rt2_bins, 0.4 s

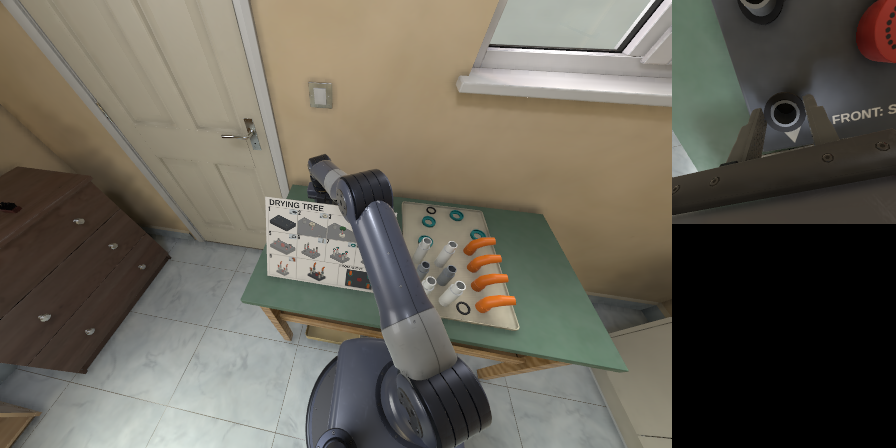R 646 321 97, 14 0 -99, 1 -100 0, 42. Base. Head 10 51. Camera 17 168 769, 63 11 -77, 17 -99 0

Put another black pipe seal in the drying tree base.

0 128 128 111 128 128 128 171 128 128 128 128 128
